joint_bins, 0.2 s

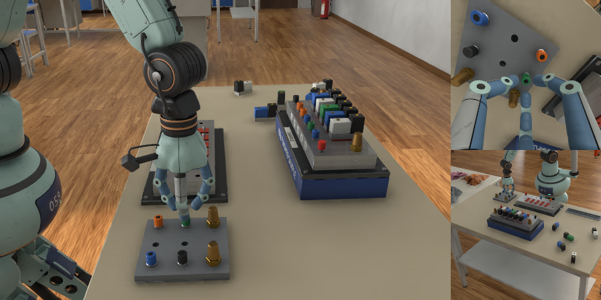R joints 27 22 118 7 32 -120, 355 -194 880, -1 0 -100, 6 100 0, 26, tips 0 -21 146, 19 11 146, -18 10 146. Torso joints 255. Base. Camera 381 -812 1294, 7 89 -44, 100 -9 -2

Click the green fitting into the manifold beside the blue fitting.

127 135 129 130 120 127 47 128 128 128 128 128 128 128 128 128 128 128 128 128
